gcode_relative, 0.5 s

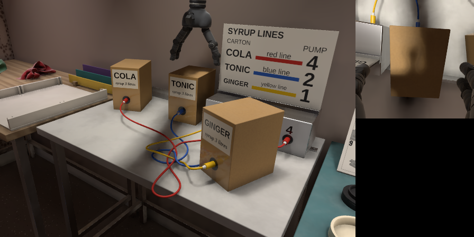R 947 204 1093, -1 0 -100, -46 89 1, 152, tips 0 -90 176, 15 89 178, -15 89 178. Base. Camera 313 -643 1295, 51 76 -40, 84 -55 2

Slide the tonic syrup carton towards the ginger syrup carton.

G91 G1 X1.0 Y9.5 Z-6.5 A-0.5 B0.0 C0.0 S152.3
M100 (base) 0.0 0.1 0.0
